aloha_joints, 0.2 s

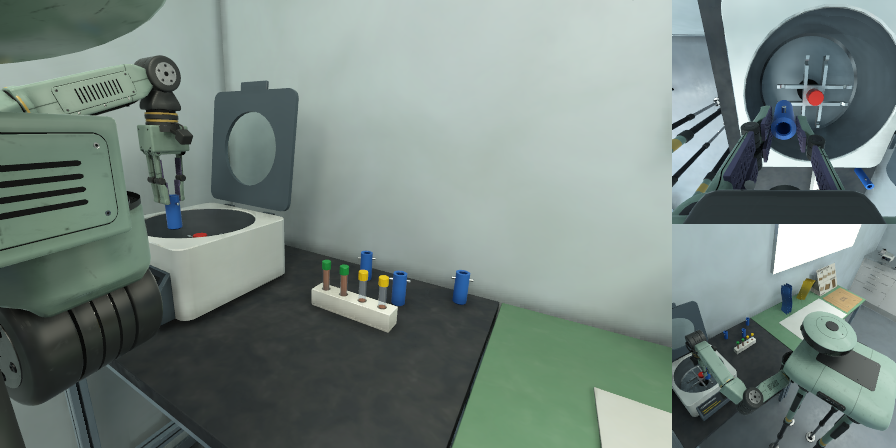R joints -88 110 68 92 68 110 88, 603 297 237, 0 0 -100, 98 -17 0, 30. Torso joints 617. Base. Camera 68 -323 385, 89 36 -27, 38 -92 2
[-1.540, 1.916, 1.191, 1.608, 1.187, 1.915, 1.543, 0.25, 0.617, 0.000, 0.000, 0.000]

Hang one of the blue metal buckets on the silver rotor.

[-1.563, 1.876, 1.231, 1.666, 1.219, 1.863, 1.539, 0.00, 0.617, 0.000, 0.000, 0.000]
